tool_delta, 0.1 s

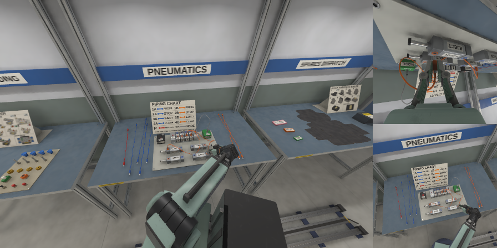R 174 765 581, -39 73 56, -82 0 -57, 10. Base. Camera 852, 0 65 76, 100 0 0

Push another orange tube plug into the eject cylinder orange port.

R508501507500500500496
